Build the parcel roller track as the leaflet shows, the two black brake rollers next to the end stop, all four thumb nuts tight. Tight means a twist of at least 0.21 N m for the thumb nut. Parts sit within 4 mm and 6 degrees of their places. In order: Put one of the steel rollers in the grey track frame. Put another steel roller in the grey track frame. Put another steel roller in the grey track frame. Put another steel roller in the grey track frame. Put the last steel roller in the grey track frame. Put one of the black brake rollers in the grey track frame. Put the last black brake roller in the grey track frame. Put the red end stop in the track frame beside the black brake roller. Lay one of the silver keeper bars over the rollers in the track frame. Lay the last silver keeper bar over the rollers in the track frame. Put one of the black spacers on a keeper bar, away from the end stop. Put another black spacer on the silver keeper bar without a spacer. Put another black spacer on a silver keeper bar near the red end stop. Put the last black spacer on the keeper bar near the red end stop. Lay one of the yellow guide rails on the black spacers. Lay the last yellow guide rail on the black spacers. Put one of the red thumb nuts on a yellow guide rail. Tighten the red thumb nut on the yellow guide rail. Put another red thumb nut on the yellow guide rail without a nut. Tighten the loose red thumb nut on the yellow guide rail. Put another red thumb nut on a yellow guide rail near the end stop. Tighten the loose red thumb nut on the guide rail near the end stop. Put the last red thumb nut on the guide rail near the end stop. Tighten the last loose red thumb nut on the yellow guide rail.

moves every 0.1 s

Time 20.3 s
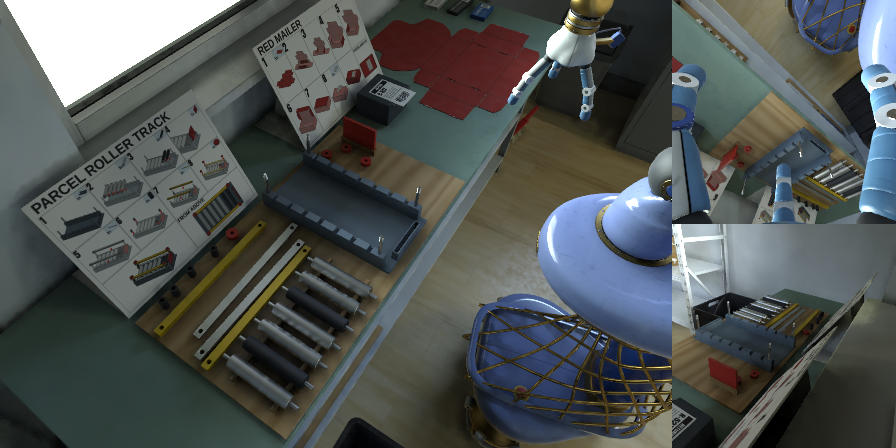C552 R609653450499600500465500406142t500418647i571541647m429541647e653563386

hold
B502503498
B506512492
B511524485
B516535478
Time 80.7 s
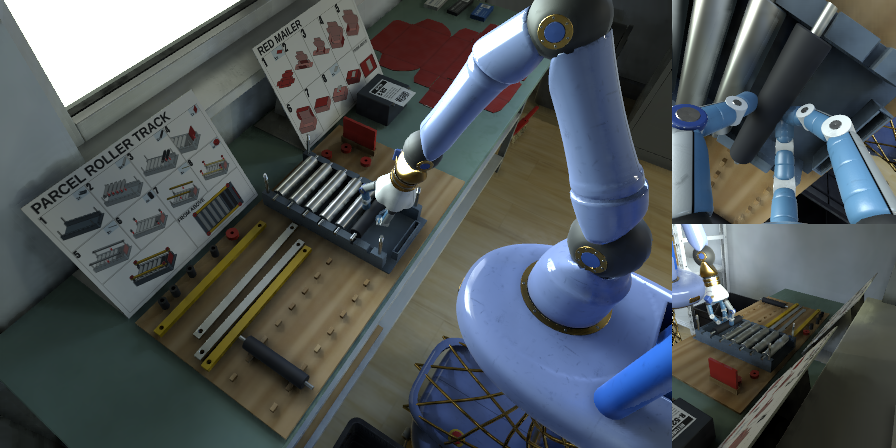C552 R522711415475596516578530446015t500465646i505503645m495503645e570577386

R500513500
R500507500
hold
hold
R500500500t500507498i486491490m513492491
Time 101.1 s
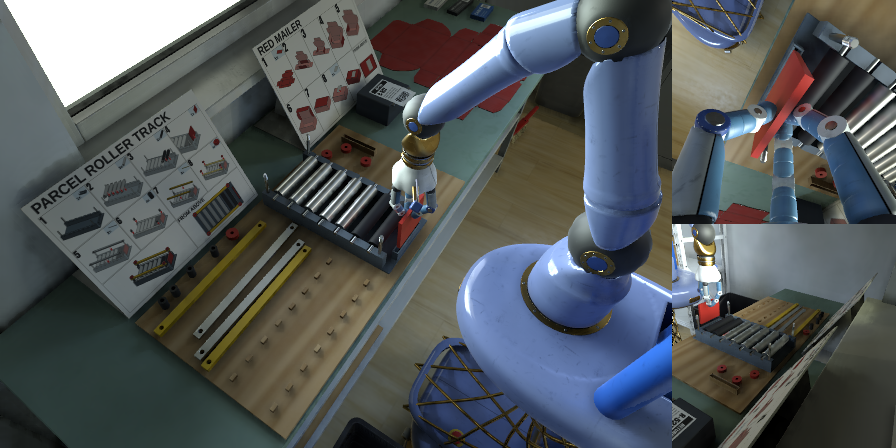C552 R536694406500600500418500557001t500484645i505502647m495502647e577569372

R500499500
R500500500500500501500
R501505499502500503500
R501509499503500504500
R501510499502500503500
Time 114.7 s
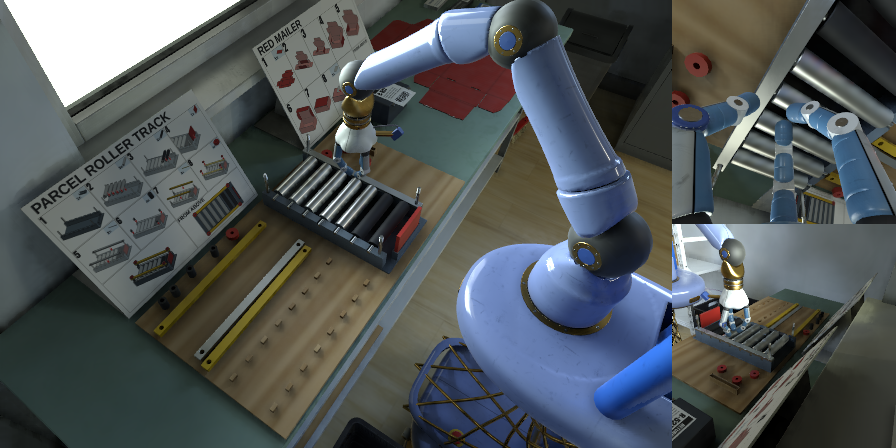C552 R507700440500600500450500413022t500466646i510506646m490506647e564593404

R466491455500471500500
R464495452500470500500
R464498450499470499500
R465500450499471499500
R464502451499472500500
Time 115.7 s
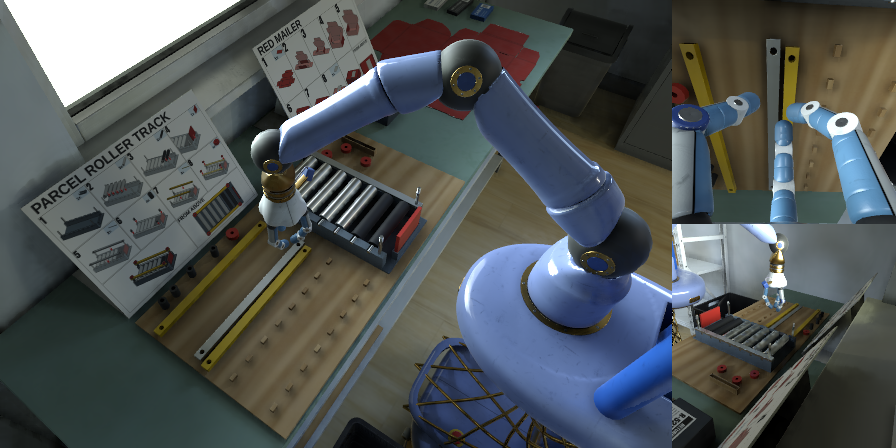C552 R470701389501600501552500414022t500466646i510506646m490506647e542601389

R466514453499472501500
R469518456500473500500
R477521467500480501500
R485521480500488501500
R494513492500495501500
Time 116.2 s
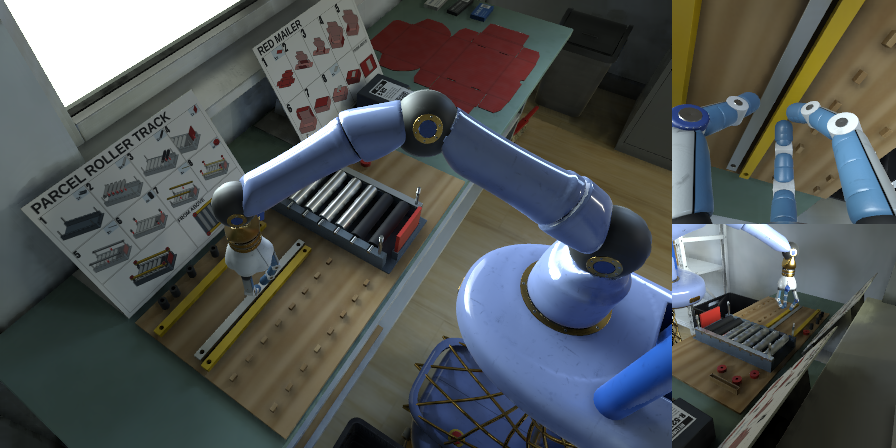C552 R456710369501600500581500442022t500466646i510506646m490506647e530615380

R498505498500498501500
hold
hold
hold
hold
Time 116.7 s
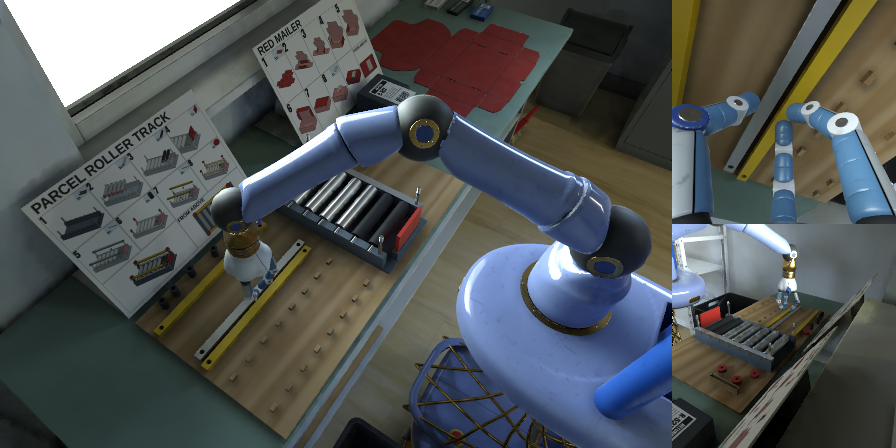C552 R456711368500600500582500443022t500466646i510506646m490506647e529616380

R499504501502500503500
R497509502505500507500
R497513502506500508500
R498514502505500507500
R498513501503500505500
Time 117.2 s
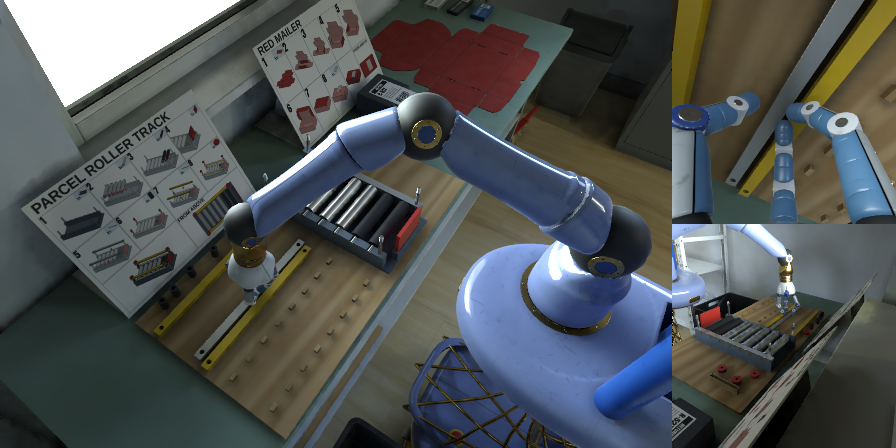C552 R454717370489599508582513444022t500466646i510506646m490506647e530614378

R500510500
R503506498
R506502496
R508500495
R507500495i501501501
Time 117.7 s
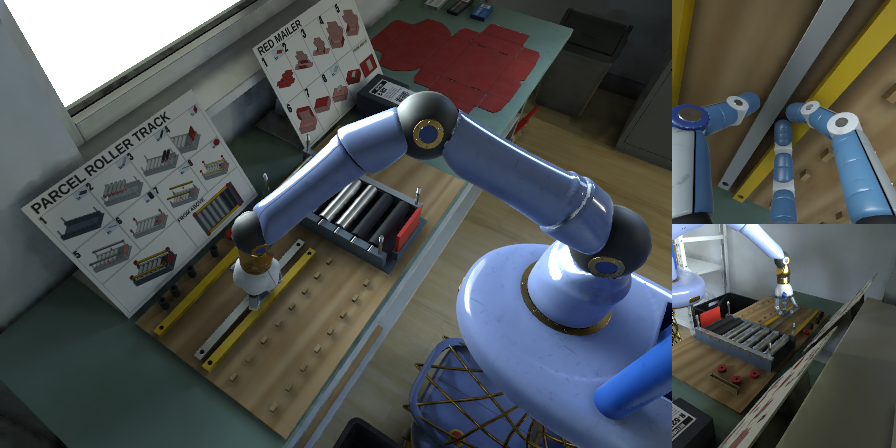C552 R457719368488599508581515444021t500466646i510505646m490505646e530612378

R507500495m500502501
R507499496m500503501
R502496500498500497500m500504501
R495494503496500494500
R492496505495500492500i499500500m499501500
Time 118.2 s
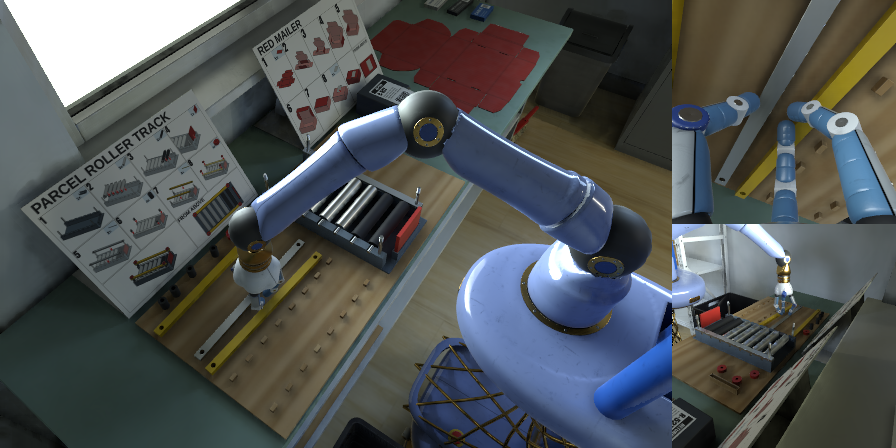C552 R457718368494600505582508443023t500466646i511506647m490508647e530613379

R493499505494500492500m499498500
R495500503496500495500
hold
Rm501499499
R501500500500500500500
R500501500
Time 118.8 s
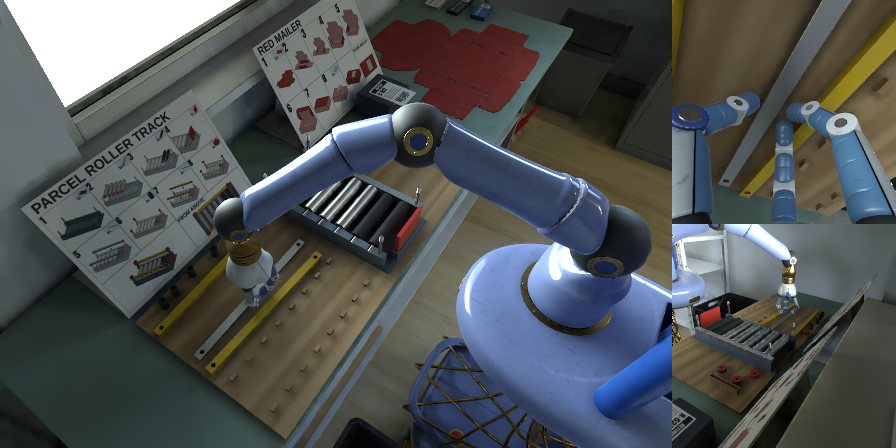C552 R456718369500600500582500443022t500466646i510506647m490506647e528619380

R500505500
R501509500
R501510500
R500507500
R499503500
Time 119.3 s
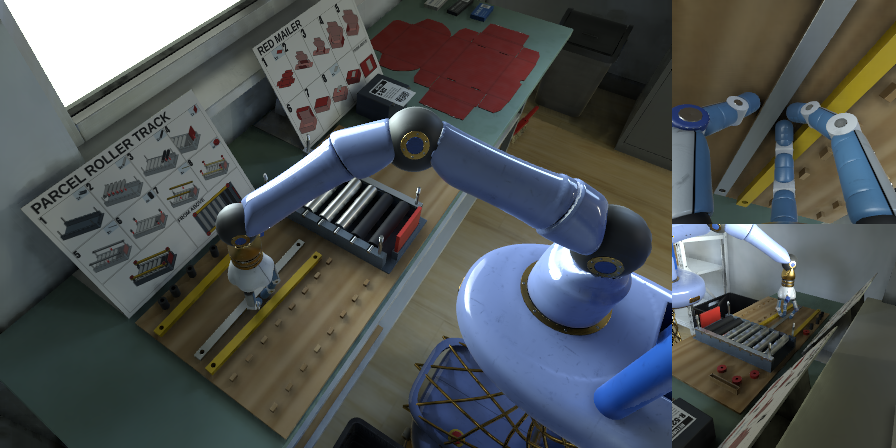C552 R456721369500600500582500443022t500466646i510506647m490506646e527621380

R500502500i501500499
Ri502499499
hold
Rt500502501i498499501m501499501
Rt500504501i497499501m503498501
Ri496499501
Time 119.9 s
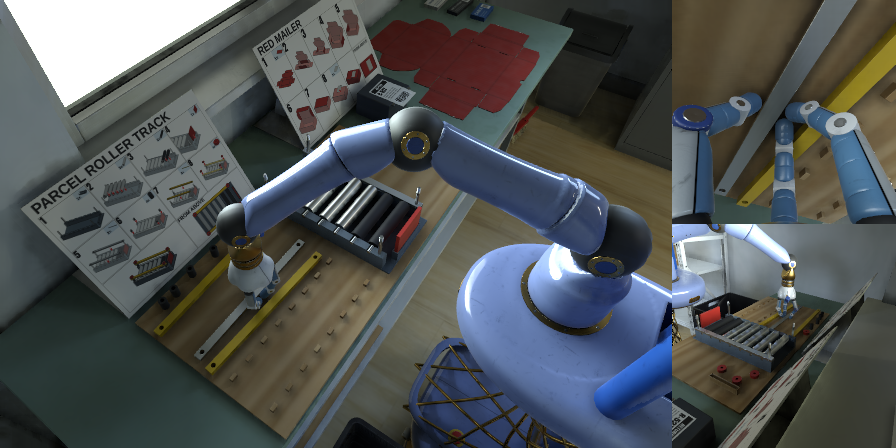C552 R456721368500600500582500443018t500469647i509505647m492505647e527621380

Rt500506500i495498500m504497500
Rt500506500i495498500m504498500
Rt500502499i497499499m502499499
Rt500511495i487493491m513493491
Rt500521490i476486480m524486480
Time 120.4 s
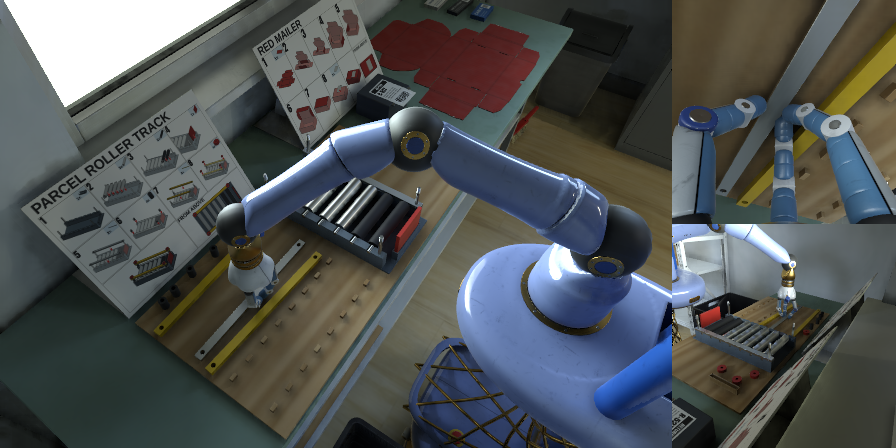C552 R456722368500600500582500443010t500473646i506503646m495503646e527621380

R500500500t500528486i469482471m531482471
R501492501500501500500
R501483502500502500500
R503477504500504500500t500519490i470486474m529485474
R504476504500506500500t500520489i470485473m530485473
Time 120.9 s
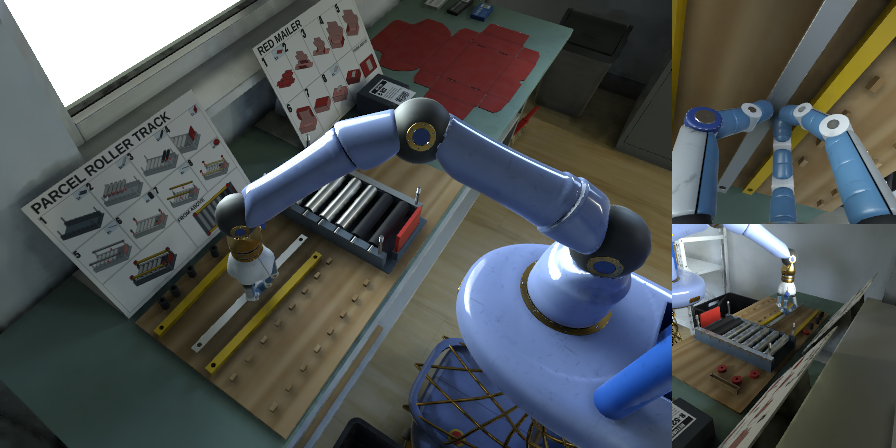C552 R457715370500600500580501440004t500480644i505501645m495500645e529617380

R503483503
hold
hold
hold
R503486504500504500500
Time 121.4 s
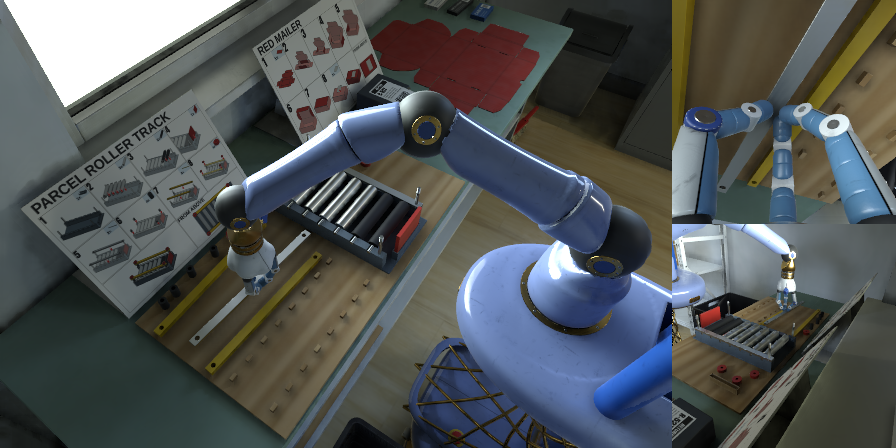C552 R457711370500600500578500437004t500480644i505501645m495501645e530615381

R507473509500509500500
R513464517500517500500
R518465524500525500500
R521469528500530500500
R522475529500531500500
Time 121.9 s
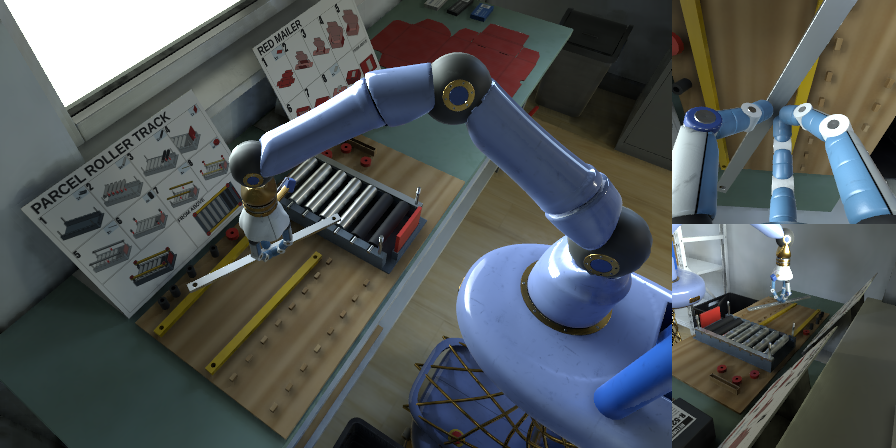C552 R465695381499600500547501412004t500480644i505501645m495501645e539601384

R522480530500531500500
R522483529500531499500
R522486529500531499500
R521489529500531500500
R521491528500530500500
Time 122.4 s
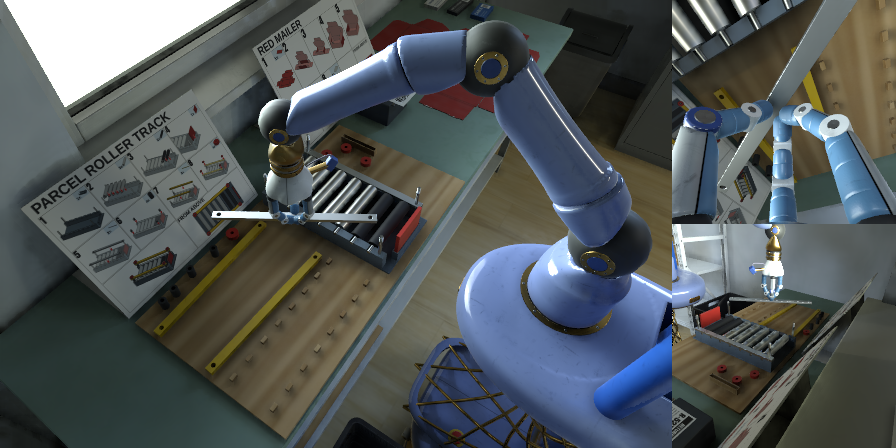C552 R477687397499600500492500400004t500480644i505501645m495501645e549591386

R521494528500530500500
R521497527500530499500
R519501525500529499500
R514506520500523500500
R510510513501515500500
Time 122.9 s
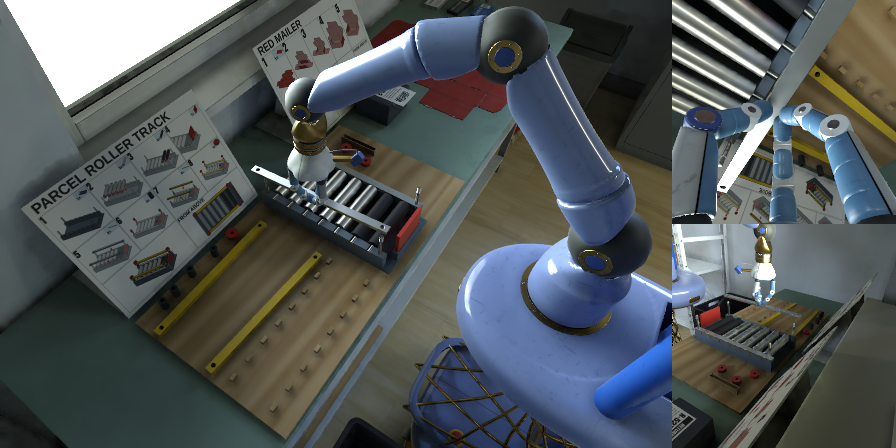C552 R486688409500600500446500416004t500480644i505501645m495501645e555588388

R506507506501507500500
R502502502500502500500
hold
hold
R499505499
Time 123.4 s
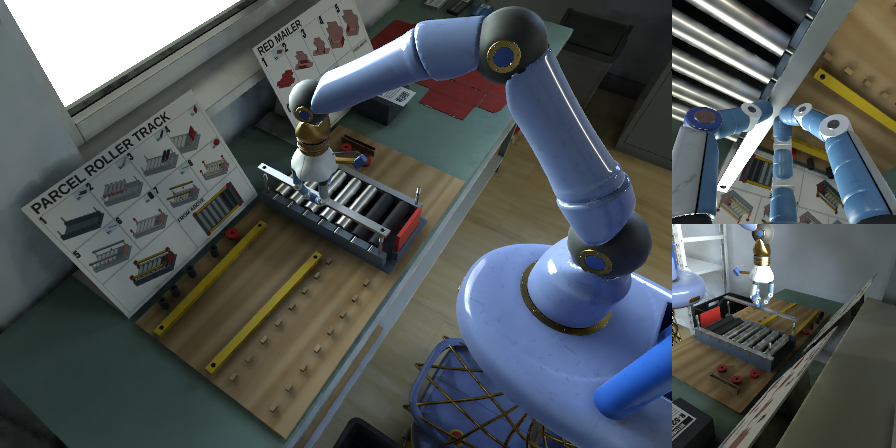C552 R487690410500600500443500418004t500479644i505501645m496501645e555588389

R499511499
R499513500500499499500
R500511500
R500506500500500500500
hold
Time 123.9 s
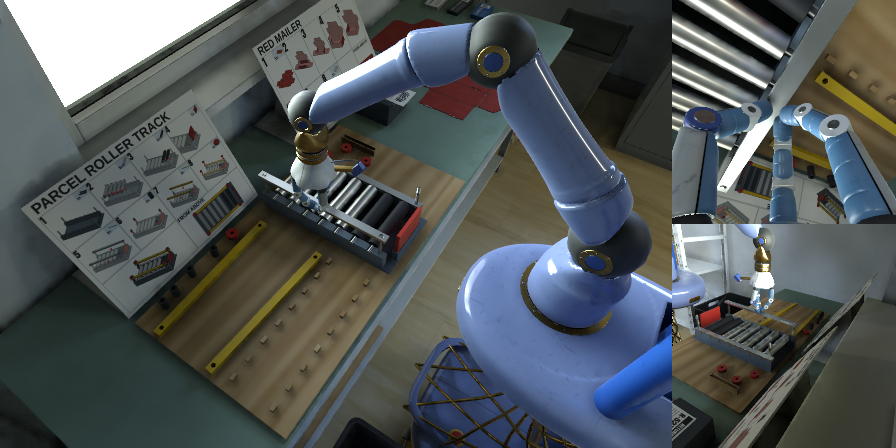C552 R486695410501600500444500417004t500479644i505501645m496501645e553591390

hold
R501507500
R501516500
R501522500
R500522500
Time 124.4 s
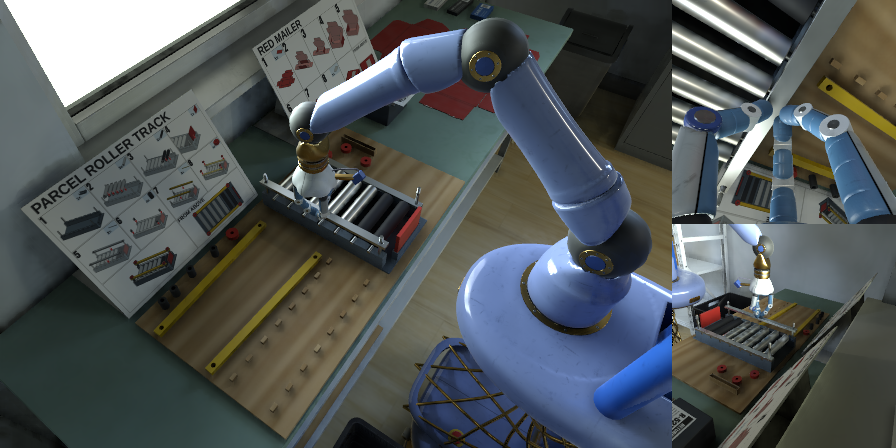C552 R487702410501600500444500417004t500479644i505501645m496501645e551593391

R500519500
R500514500
R501507500
R501502500
hold
hold
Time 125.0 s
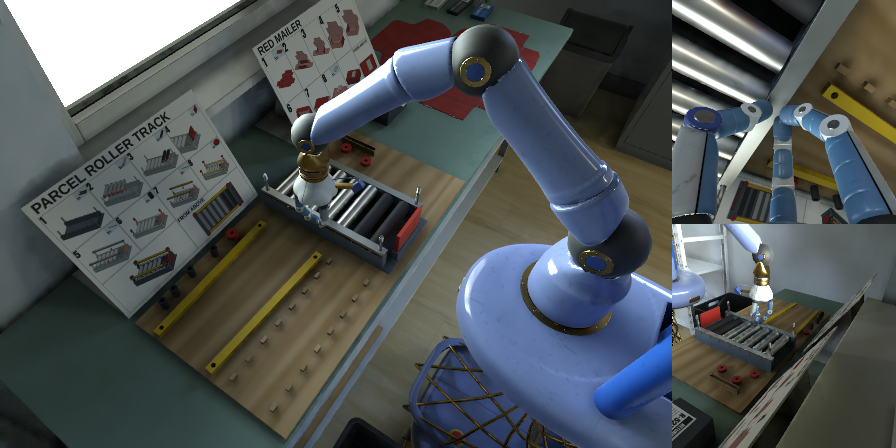C552 R487708410501600500443500418004t500479644i505501645m495501645e549596392

R500499500t500518491i474487477m526487477
Rt500506497i493497492m507497492
R500498500t500491501i516511500m484511500
R500497500t500486503i524516502m476515502
R500494500t500485503i523515503m476515503
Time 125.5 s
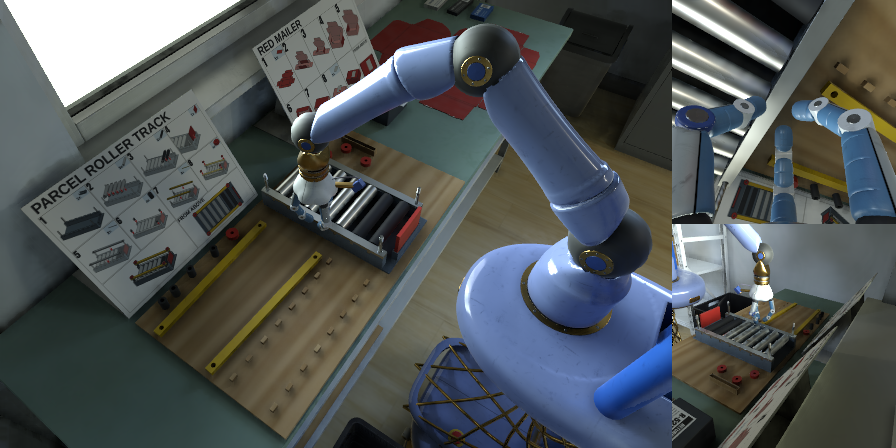C552 R487707410501600500443500418035t500470646i520512646m480511646e549596392

R500491500t500492502m485509502
R500488500t500498500
R500487500
R500491500
hold
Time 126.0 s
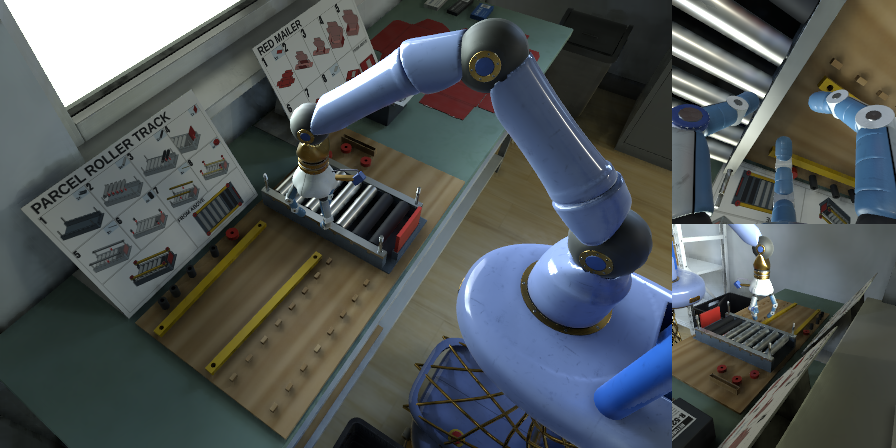C552 R487702410500600500443500418053t500466647i530517646m470517647e551593391

hold
hold
R500485500
R500471500
R500467500
R500474500
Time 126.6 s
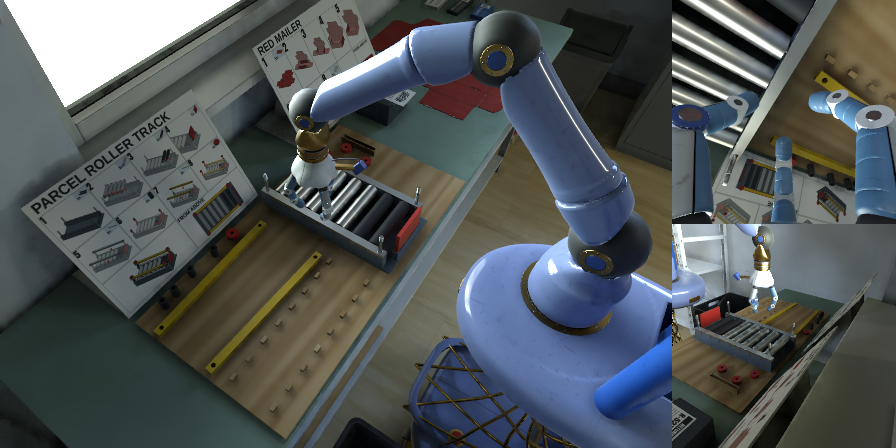C552 R487692410500600500444500417053t500466647i530517646m470517647e554589389

R500486500500500500500
R500495500
hold
hold
B501501500
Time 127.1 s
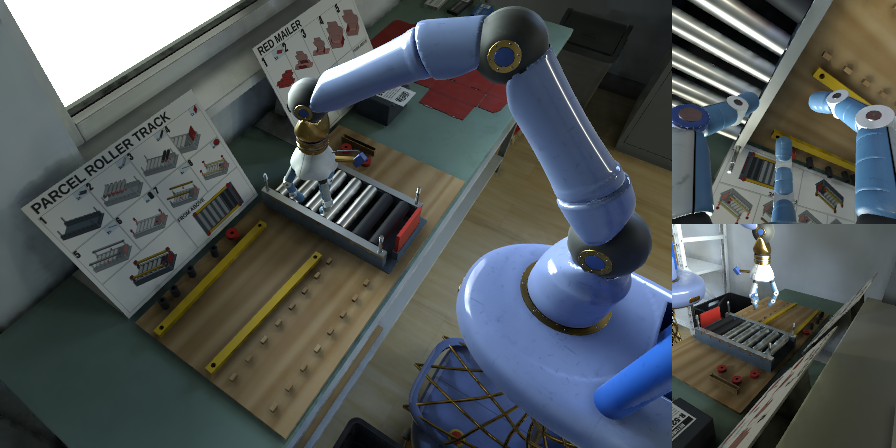C552 R487689410500600500444500417053t500466647i530517646m470517647e555588388

B506502500
B515505499
B524509499
B531511498
B534512498
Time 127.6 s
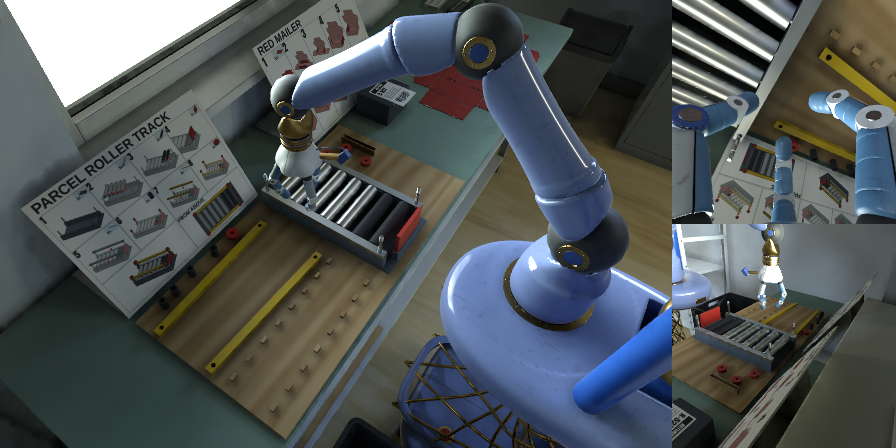C552 R477689413500600500443500418053t500466647i530517646m470517647e546588391

B534512499
B530511499
B523508499
B512504499
hold
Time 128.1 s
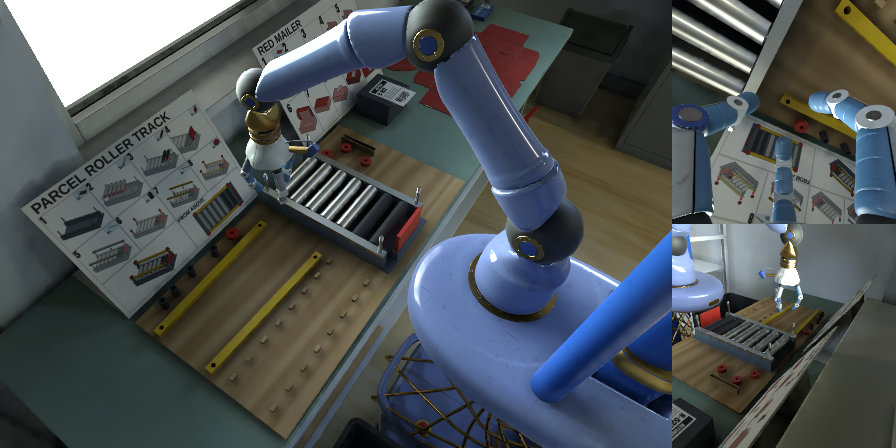C552 R464689417501600500443500418053t500466647i530517646m470517647e532588395

hold
hold
R498499499
R491492495500501500500t500506500i495497500m505497500
R480487489500502500500t500512500i490494500m510494500
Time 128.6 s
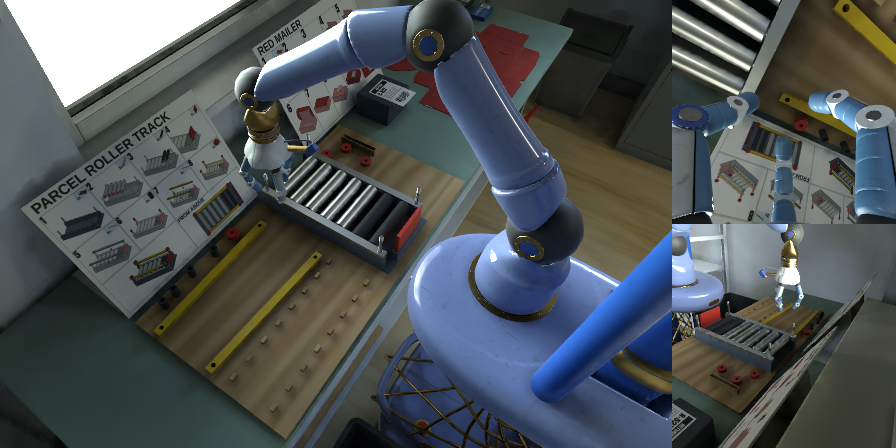C552 R462687416500600500442500418051t500467647i529517646m471517647e532588394

R464493481500503500500t500512500i490494500m510494500
R452504475500503500500t500502500i498499500m502499500
R447515472500503500500t500508497i490494496m510494496
R448524472501504501500t500502500i498499500m502499500
R454534475501504501500t500503501i497498501m503499501
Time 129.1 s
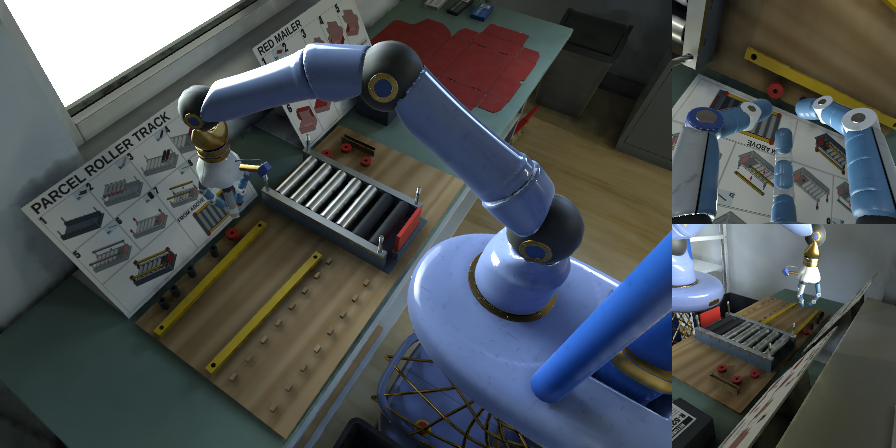C552 R439691404501600500438500422024t500480645i517510645m483510645e515603389

R461542479t500502499i497498499m504498499
R475541487500501501500t500512495i485491493m516491492
R488534494t500500501i500500501m499500500
R496519498t500496502
Rm491505504
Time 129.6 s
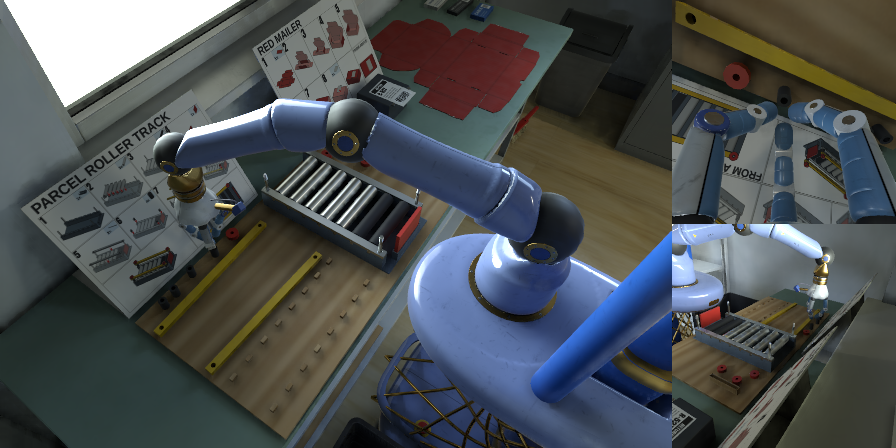C552 R427708397501600500436500423017t500482646i514508645m486508645e504621385

hold
Rm499501501
hold
hold
R500508501
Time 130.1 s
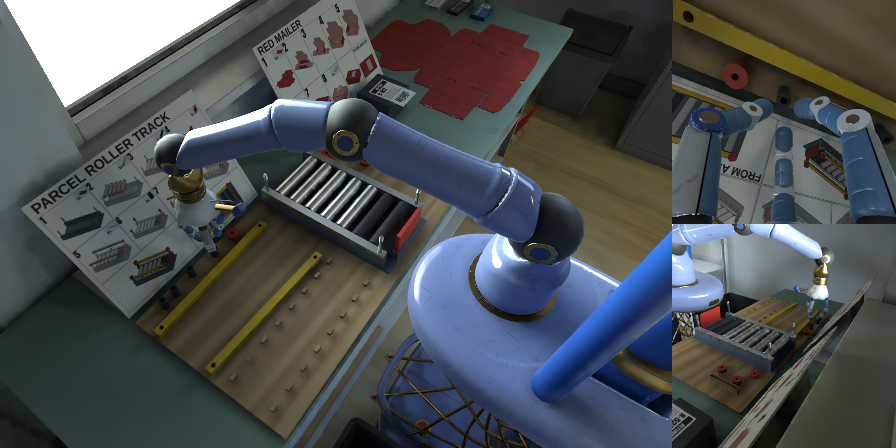C552 R427709397500600500436500423024t500479646i517510647m482510647e504621385

R500516501
R500521500
R500520500
R500516500
R500510500
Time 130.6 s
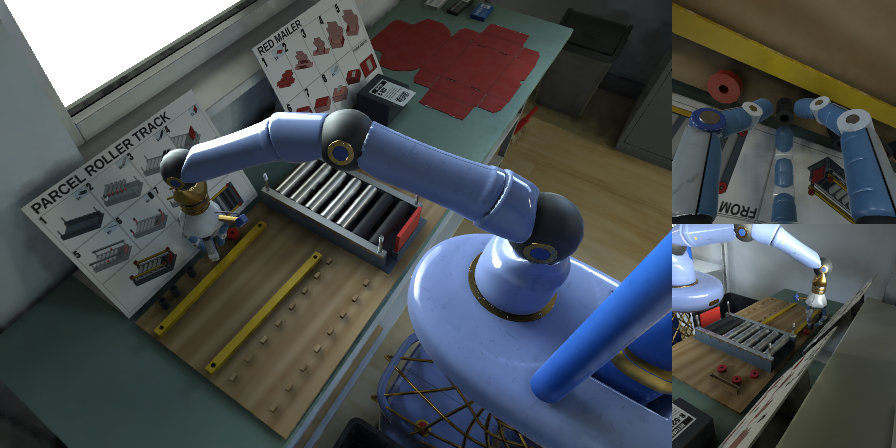C552 R427718397500600500436500423024t500479646i517510647m482510647e502626385

hold
R500501500
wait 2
Rt500502500i497498500m503498500
Rt500504500i495498500m504497500
Rt500504500m504497500
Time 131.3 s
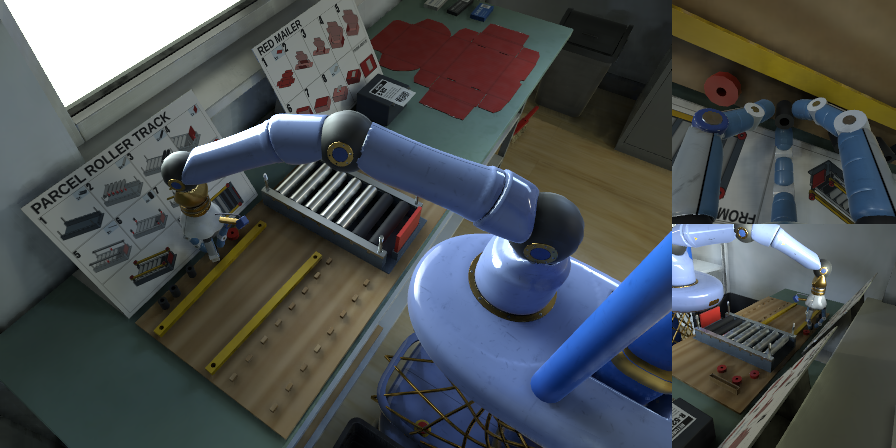C552 R427719397500600500436500423018t500482646i514508647m485508647e502627385

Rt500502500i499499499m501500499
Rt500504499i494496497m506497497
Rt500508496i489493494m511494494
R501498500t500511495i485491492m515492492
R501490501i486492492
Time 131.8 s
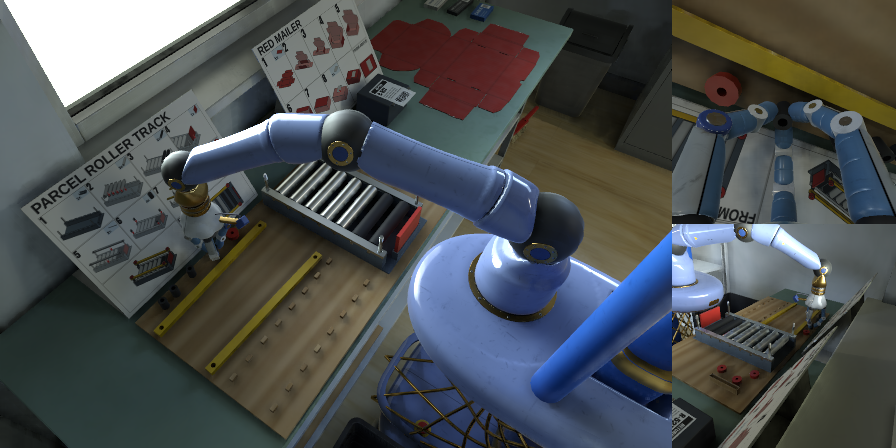C552 R428718397500600500436500423012t500485646i511507646m488507645e502627385

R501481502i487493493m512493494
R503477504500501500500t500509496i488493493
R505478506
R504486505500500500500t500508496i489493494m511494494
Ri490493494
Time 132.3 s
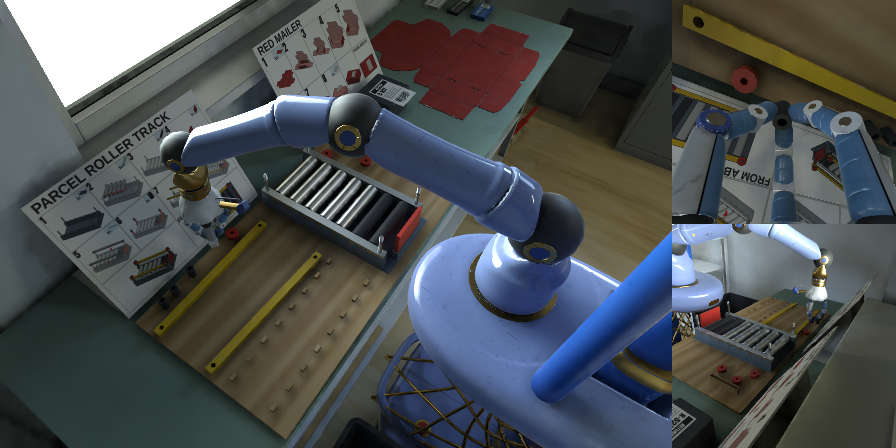C552 R429709400500600500435500424012t500484646i511507646m489507646e505620386

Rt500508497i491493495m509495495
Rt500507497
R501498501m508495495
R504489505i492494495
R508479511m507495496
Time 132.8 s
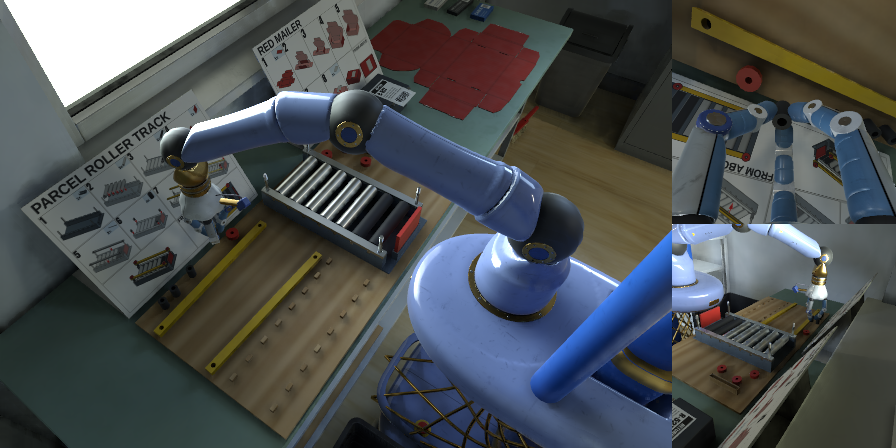C552 R430706401500600500436500423012t500484646i511506646m489507645e505619387

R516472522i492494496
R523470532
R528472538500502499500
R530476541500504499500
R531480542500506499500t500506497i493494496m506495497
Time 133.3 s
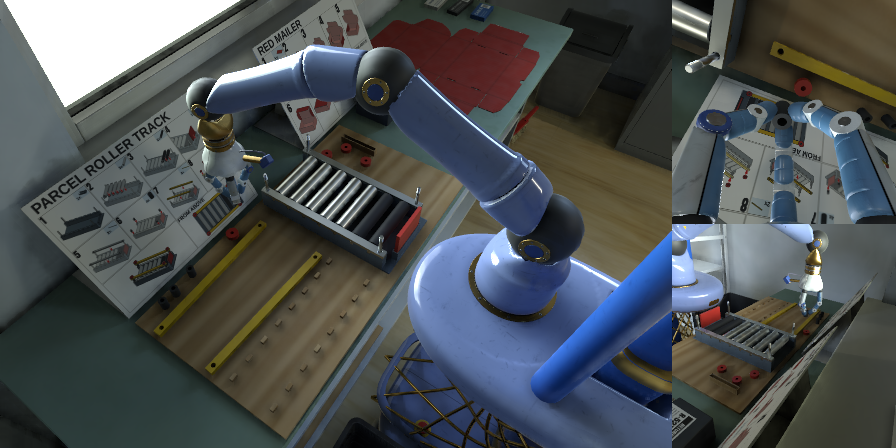C552 R443692419500600500433500426012t500484646i511506646m489506645e516606395

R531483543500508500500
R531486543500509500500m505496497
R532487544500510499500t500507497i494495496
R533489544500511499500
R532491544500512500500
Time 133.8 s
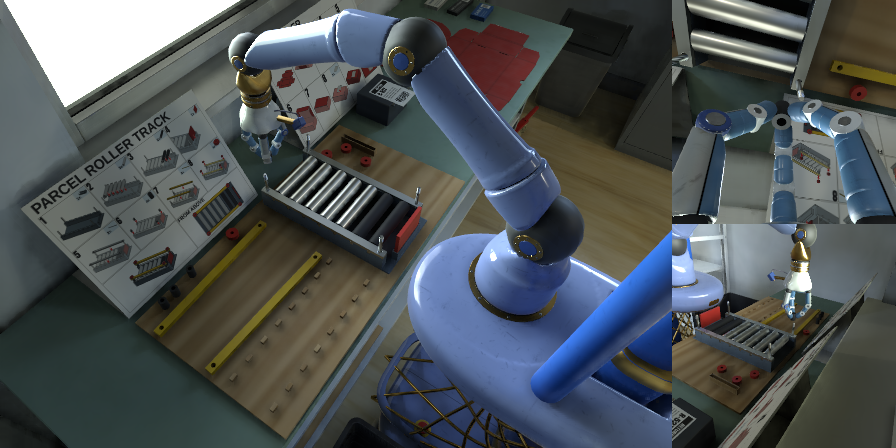C552 R459685442500600500420500439012t500484646i511506646m488506646e527599403

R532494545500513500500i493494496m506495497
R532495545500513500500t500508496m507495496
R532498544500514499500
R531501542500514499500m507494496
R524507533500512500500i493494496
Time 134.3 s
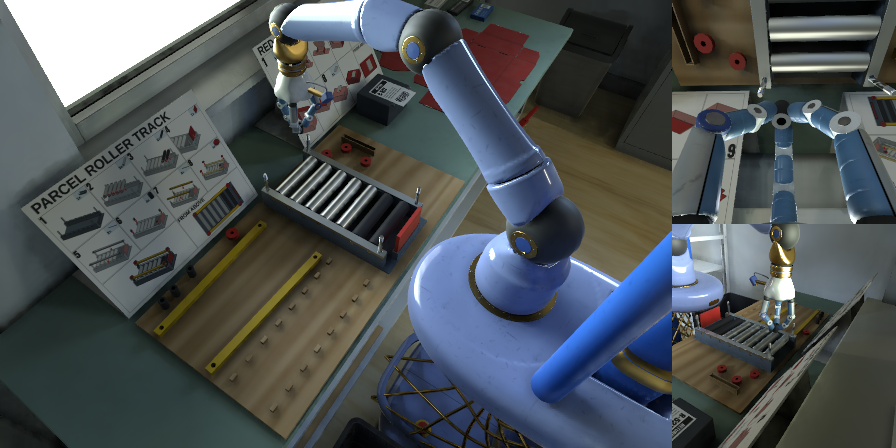C552 R476685465500600500408500461012t500484646i511506646m488506646e534601412

R517510523501509500500
R509508511t500509496i492493495
Rm508493495
hold
R500499500500500500500
hold
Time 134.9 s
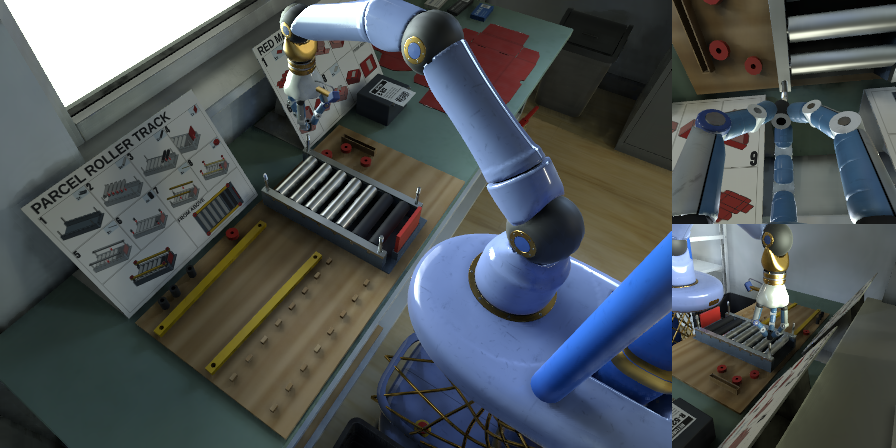C552 R479687470500600500406500466012t500484646i511506646m488506645e535603415

R499501500
R498506499
R498512499
R499513499i493493496m507493496
R499511499
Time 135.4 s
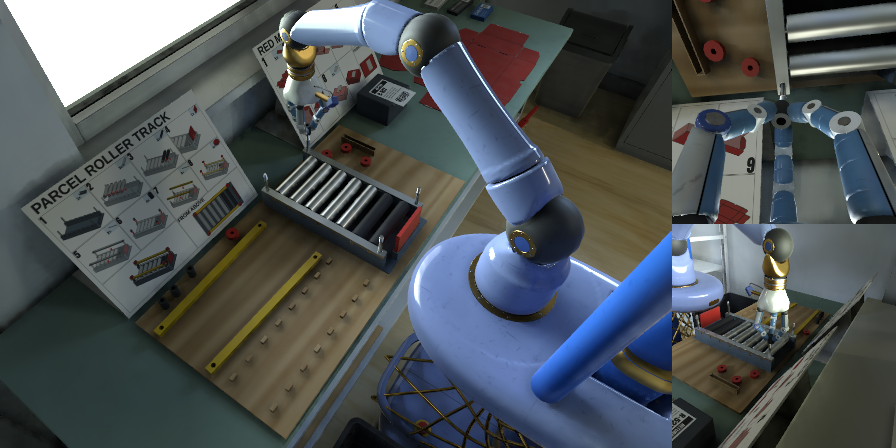C552 R478691469500600500406500466012t500484646i511506646m488506646e535604415

R500507500
hold
hold
Rt500508496i494494496m506494496
R500501500i495494496m505494496
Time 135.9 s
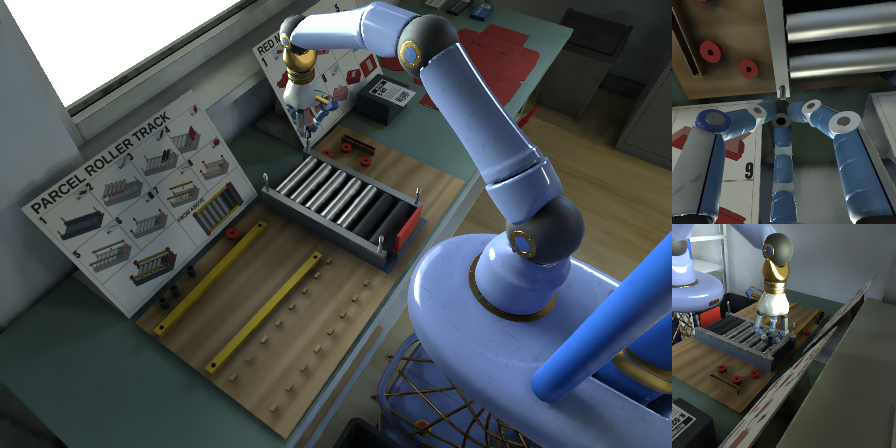C552 R478693469500600500406500466012t500483646i511505646m488506646e534605416

R500507500
R500515500
R500521500t500511495i493493496m507493496
R500523499i492493495m508492495
R500520500t500513494i490491494m510491494
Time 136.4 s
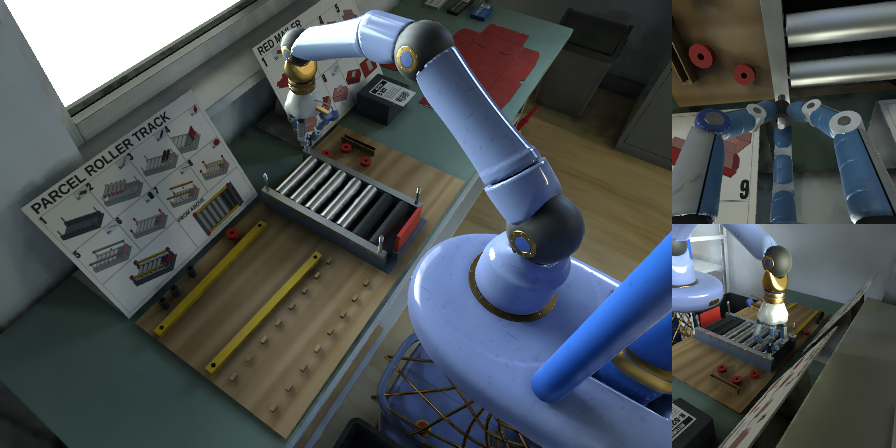C552 R478701469500600500406500466012t500483646i511505646m488506645e533608417

R500514500
R500508500t500512495i491492494m509491494
R500503500t500511495
Rm508492495
Ri493493495m507493495
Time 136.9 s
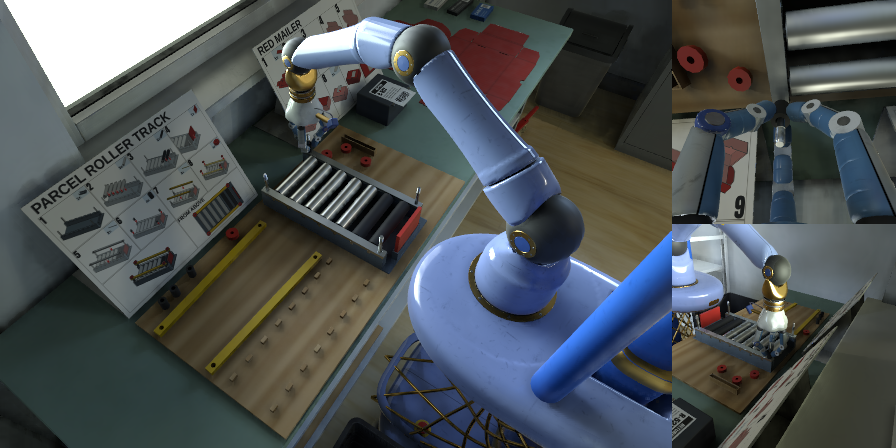C552 R478705469500600500406500466012t500483646i511505645m488505645e533610418

Rt500508497i495495497m505495497
Rt500503499i498498499m502498499
Rt500499500i501500500m499500500
Rt500499500i501501500m499500500
Rt500498500i502501500m498501500
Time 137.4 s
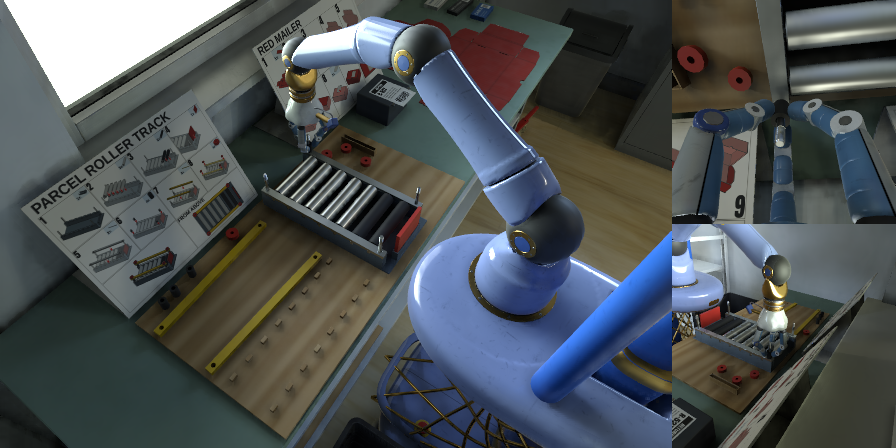C552 R478705469500600500406500466015t500481647i512506646m487506646e533610418

Rt500498500
Rt500494500i506503500m494504500
Ri507505500m493505500
Rt500497500
Ri504503501m497503501
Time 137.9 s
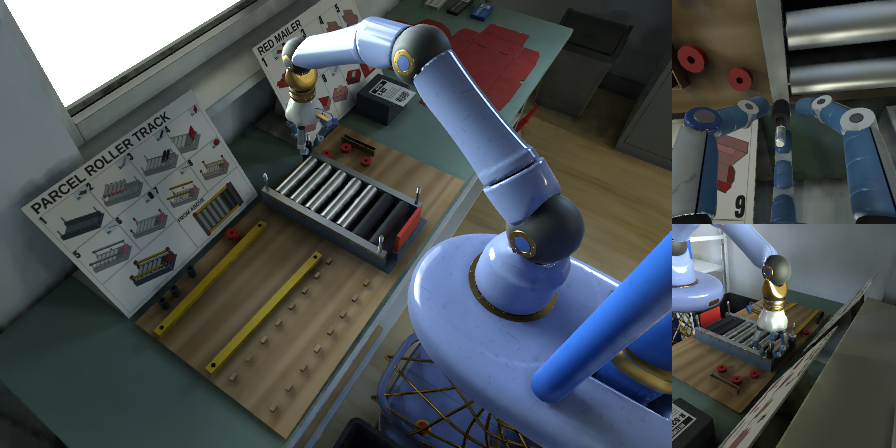C552 R478705469500600500406500466030t500475647i519511646m480511646e533610418

Ri502502501
Rm499501501
Ri501501500
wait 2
R500488500t500501500i499500500m501499500
R499476499t500507498i492496497m508495497
R496468495t500503500i498499500m502499500
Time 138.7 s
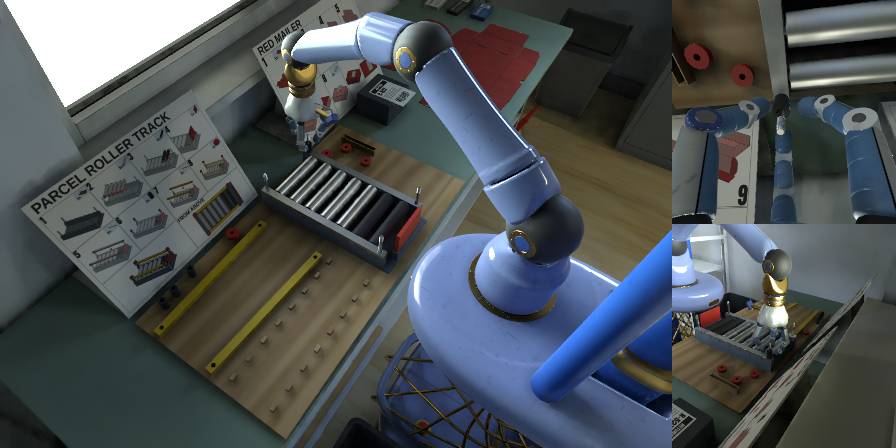C552 R478700469500600500406500466029t500477647i519511646m481511646e533608417

R491468488t500504498i495497498m505497498
R481477473t500510496i489493495m512493494
R472487459t500501500i499499500m501499500
R466495452500502500500t500504499i496497498m505498498
R465498451500505500500t500494503i507504504m493505504
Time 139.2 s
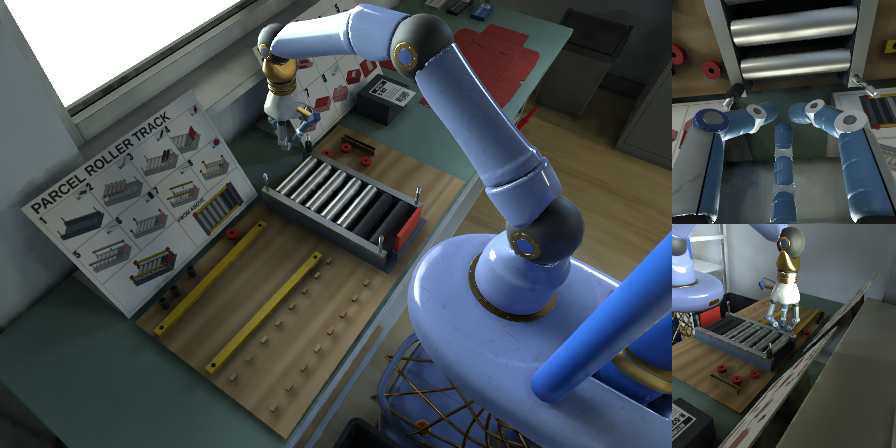C552 R467690453500600500406500467013t500484645i512507644m488507644e529601408

R466500451500507501500
R466502451500507501500
R466503452500508502500m497501501
R466505452500509502500
R466506451500510502500
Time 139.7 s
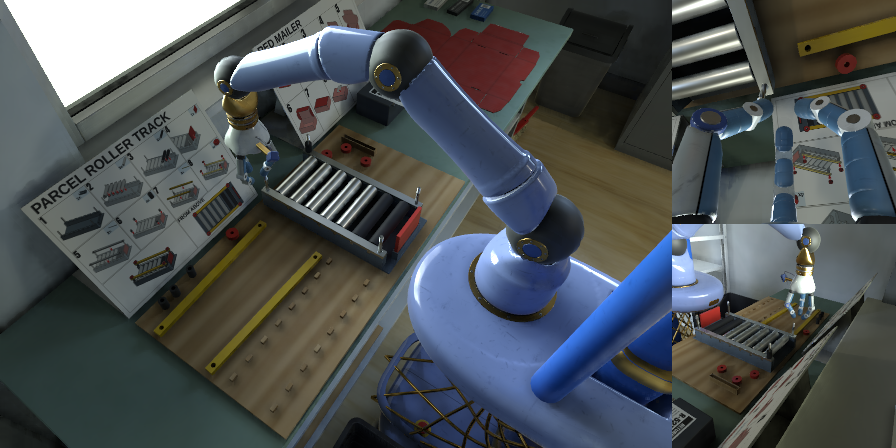C552 R449691427498600501402498481024t500480647i517510647m483510647e520601396

R466506451500510502500
R466507452500510502500
R466510453500510502500
R466512453500511502500
R466514453499511502500
